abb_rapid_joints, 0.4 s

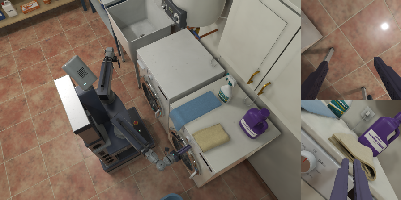R joints 75 10 10 87 -80 51, 396 -553 871, 99 9 -4, 10 -76 64, 7. L joints 60 12 12 0 -90 0, 262 537 644, 0 0 -100, -86 50 0, 80. Torso joints 392. Camera 17 -845 2367, 19 44 -88, 88 -47 -5
T_ROB_R: MoveAbsJ [74.9,9.6,9.5,87.4,-80.1,50.7], vmax, fine, tool0;
T_ROB_R: g_MoveTo 7.3;
T_ROB_L: MoveAbsJ [60.0,12.0,12.0,0.2,-89.9,-0.2], vmax, fine, tool0;
T_ROB_L: g_MoveTo 80.0;
Set_torso [392.3];

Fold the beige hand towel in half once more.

T_ROB_R: MoveAbsJ [73.1,10.3,10.3,87.7,-80.5,34.6], vmax, fine, tool0;
T_ROB_R: g_MoveTo 15.3;
